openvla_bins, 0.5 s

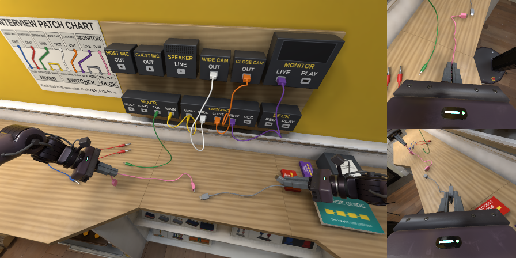R 335 186 592, -73 10 67, 59 -38 71, 11. L -298 161 623, 67 47 57, 13 69 -72, 2. Base. Head -2 44. Camera 656, 0 -72 -70

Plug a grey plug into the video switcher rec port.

122 109 124 107 117 185 0 128 128 128 128 128 128 0 128 128 128 128 128
